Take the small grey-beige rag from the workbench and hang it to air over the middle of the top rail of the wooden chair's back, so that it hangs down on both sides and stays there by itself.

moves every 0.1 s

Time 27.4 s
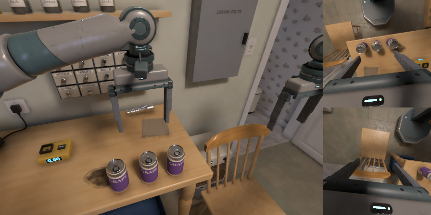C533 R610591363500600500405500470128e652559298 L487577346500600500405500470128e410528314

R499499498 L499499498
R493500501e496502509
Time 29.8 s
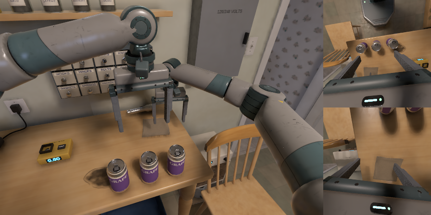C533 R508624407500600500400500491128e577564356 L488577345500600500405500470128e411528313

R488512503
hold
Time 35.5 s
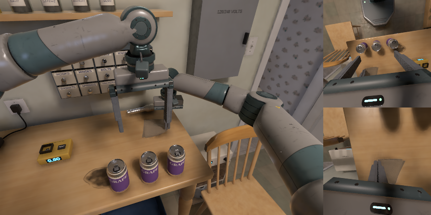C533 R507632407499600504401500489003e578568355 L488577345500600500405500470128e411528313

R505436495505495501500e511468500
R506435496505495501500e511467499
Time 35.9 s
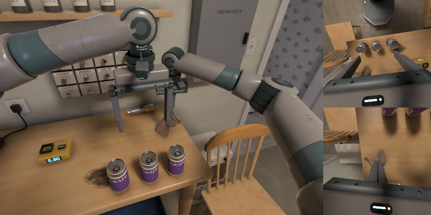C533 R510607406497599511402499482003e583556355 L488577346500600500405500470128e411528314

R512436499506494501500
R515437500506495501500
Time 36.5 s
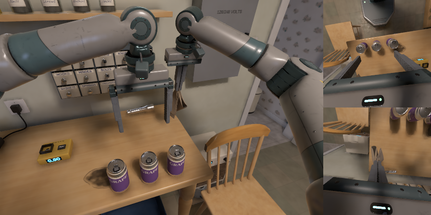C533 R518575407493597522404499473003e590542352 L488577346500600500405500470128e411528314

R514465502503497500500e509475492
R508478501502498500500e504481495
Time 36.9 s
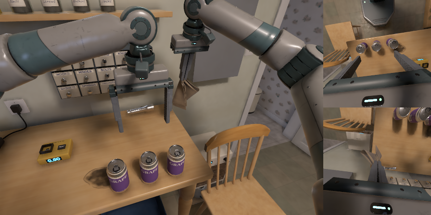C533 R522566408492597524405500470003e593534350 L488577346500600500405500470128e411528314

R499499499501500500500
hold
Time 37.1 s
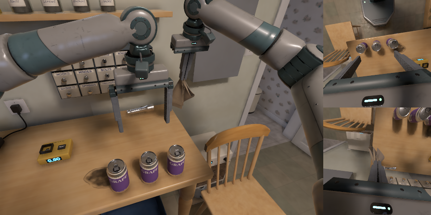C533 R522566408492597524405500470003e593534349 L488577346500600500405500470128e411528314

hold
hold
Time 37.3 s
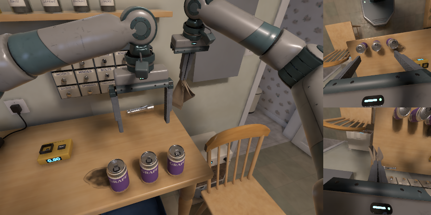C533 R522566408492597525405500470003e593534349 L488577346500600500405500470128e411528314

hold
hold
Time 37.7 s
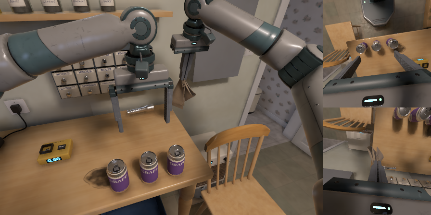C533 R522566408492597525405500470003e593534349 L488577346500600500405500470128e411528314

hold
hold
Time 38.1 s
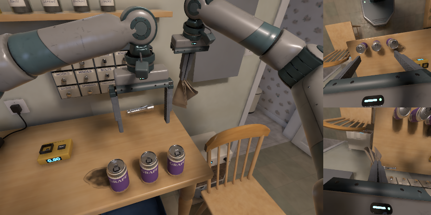C533 R522566408492597525405500470003e593534349 L488577346500600500405500470128e411528314

hold
hold
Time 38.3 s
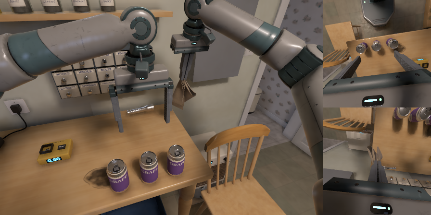C533 R522566408492597525405500470003e593534349 L488577346500600500405500470128e411528314

hold
hold
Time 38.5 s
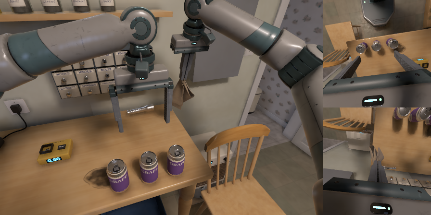C533 R522566408492597525405500470003e593534349 L488577346500600500405500470128e411528314

hold
hold
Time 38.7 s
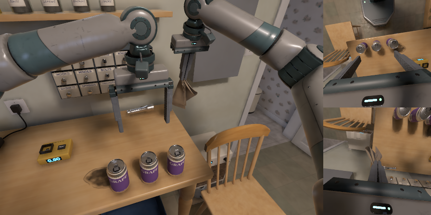C533 R522566408492597525405500470003e593534349 L488577346500600500405500470128e411528314

hold
hold
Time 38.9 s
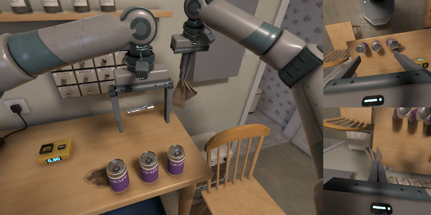C533 R522566408492597525405500470003e593534349 L488577346500600500405500470128e411528314

hold
hold
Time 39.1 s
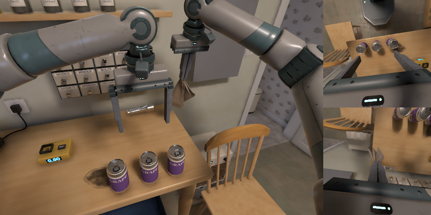C533 R522566408492597525405500470003e593534349 L488577346500600500405500470128e411528314

hold
hold
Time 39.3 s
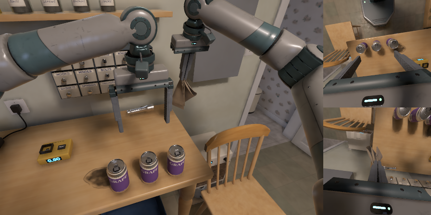C533 R522566408492597525405500470003e593534349 L488577346500600500405500470128e411528314

hold
hold
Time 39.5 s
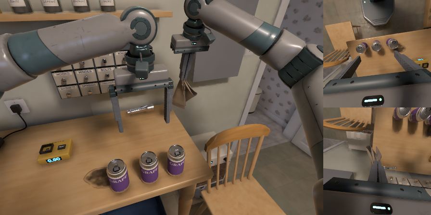C533 R522566408492597525405500470003e593534349 L488577346500600500405500470128e411528314

hold
hold
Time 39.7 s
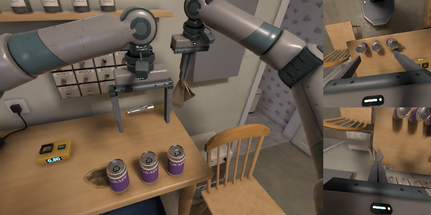C533 R522566408492597525405500470003e593534349 L488577346500600500405500470128e411528314

hold
hold
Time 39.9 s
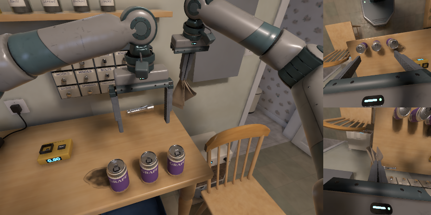C533 R522566408492597525405500470003e593534349 L488577346500600500405500470128e411528314

hold
hold
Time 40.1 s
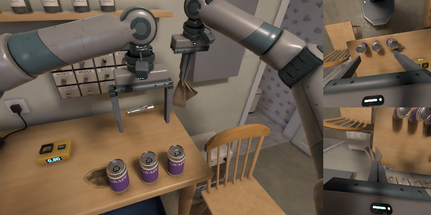C533 R522566408492597525405500470003e593534349 L488577346500600500405500470128e411528314

hold
hold
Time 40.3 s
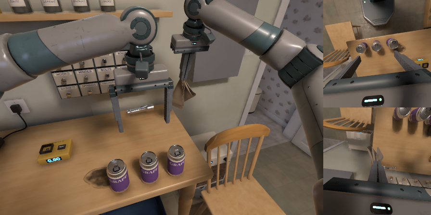C533 R522566408492597525405500470003e593534349 L488577346500600500405500470128e411528314

hold
hold
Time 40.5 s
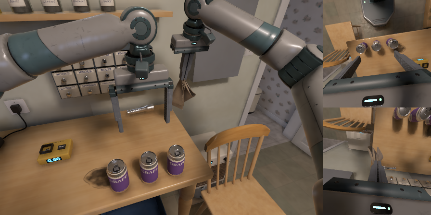C533 R522566408492597525405500470003e593534349 L488577346500600500405500470128e411528314

hold
hold
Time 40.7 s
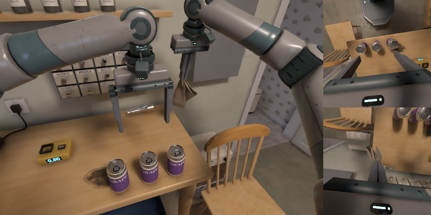C533 R522566408492597525405500470003e593534349 L488577346500600500405500470128e411528314

hold
hold
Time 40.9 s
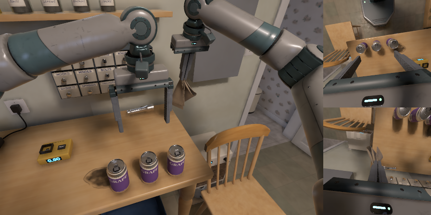C533 R522566408492597525405500470003e593534349 L488577346500600500405500470128e411528314

hold
hold
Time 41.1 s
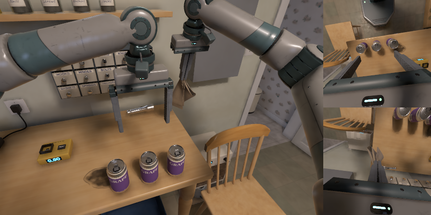C533 R522566408492597525405500470003e593534349 L488577346500600500405500470128e411528314

hold
hold
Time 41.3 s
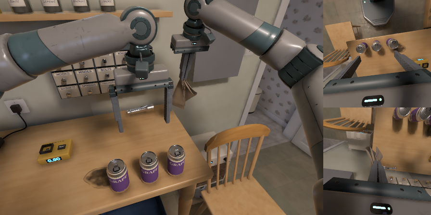C533 R522566408492597525405500470003e593534349 L488577346500600500405500470128e411528314

hold
hold
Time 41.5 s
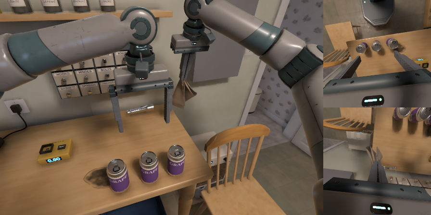C533 R522566408492597525405500470003e593534349 L488577346500600500405500470128e411528314

hold
hold
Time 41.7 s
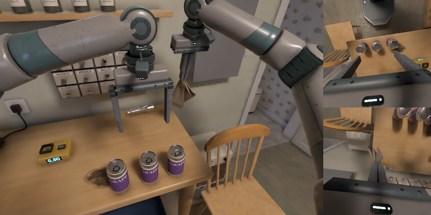C533 R522566408492597525405500470003e593534349 L488577346500600500405500470128e411528314

hold
hold
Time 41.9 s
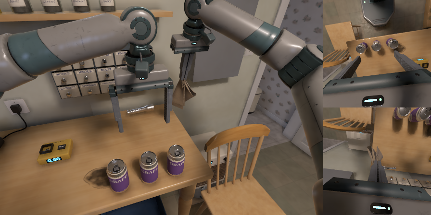C533 R522566408492597525405500470003e593534349 L488577346500600500405500470128e411528314

hold
hold
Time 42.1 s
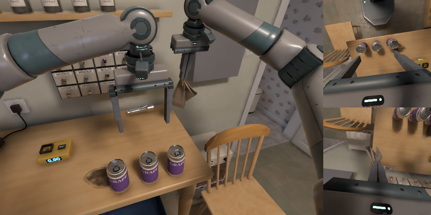C533 R522566408492597525405500470003e593534349 L488577346500600500405500470128e411528314

hold
hold
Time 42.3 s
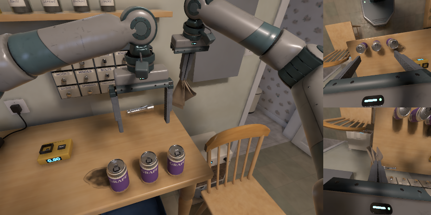C533 R522566408492597525405500470003e593534349 L488577346500600500405500470128e411528314

hold
hold
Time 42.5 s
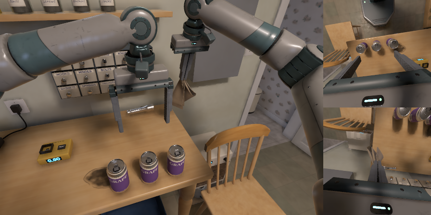C533 R522566408492597525405500470003e593534349 L488577346500600500405500470128e411528314

R490506501
R478514505500501500500
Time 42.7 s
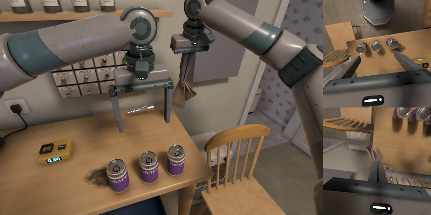C533 R521566408492597525405500470003e593534350 L488577346500600500405500470128e411528314

R464525510500502500500
R454531513
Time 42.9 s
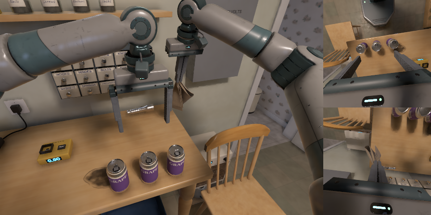C533 R516571410492597524404500471003e588536352 L488577346500600500405500470128e411528314

R448535515501503500500
R446536515501503500500
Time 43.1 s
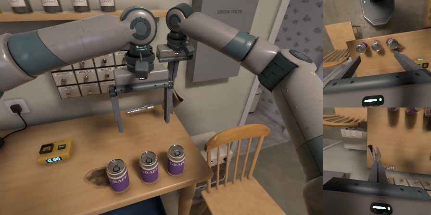C533 R507577413493597524404500473003e580539354 L488577346500600500405500470128e411528314

R445536516501503500500
R447537515501503500500
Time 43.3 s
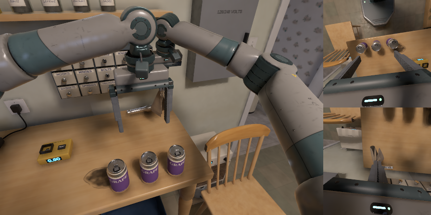C533 R498584416494597524403500475003e571541356 L488577346500600500405500470128e411528314

R451540514501503500500e450517506
R459543512501503501500
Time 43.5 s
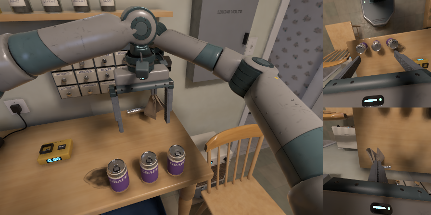C533 R489591419495597524403500476003e562544357 L488577345500600500405500470128e411528314

R477544506500502500500
R496544500499502500500
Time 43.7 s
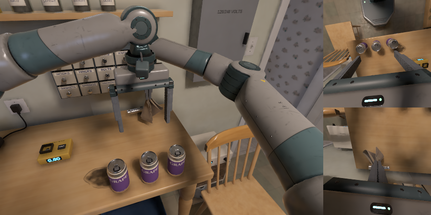C533 R483599421495597524402500478003e557548358 L488577345500600500405500470128e412528314

R513541495498502500500
R522538493497502500500
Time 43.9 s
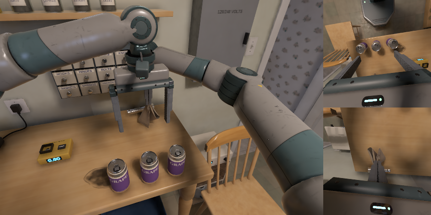C533 R485606420496597523402501479003e559552358 L488577345500600500405500470128e412528313

R528534492497501500500
R531531492497501500500e525515499
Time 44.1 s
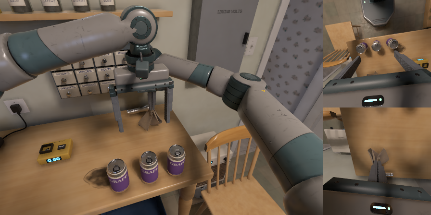C533 R489613419496598522402500480003e563556358 L488577345500600500405500470128e411528313

R533528491497501500500e528515497
R534526490496501499500e526515496
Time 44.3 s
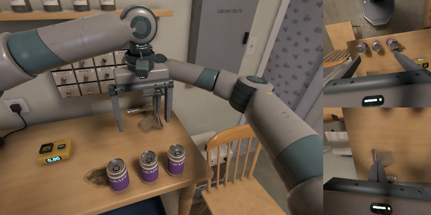C533 R495618418496598520402500481003e569558357 L488577345500600500405500470128e411527313

R533526487495501499500e523517496
R531528484494502499500e523515495
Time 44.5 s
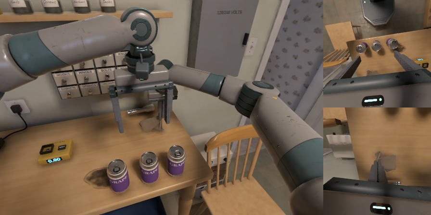C533 R501624416497598517402500481003e574562357 L488578345500600500405500470128e411528314

R527529479493502499500
R524530475492503498500
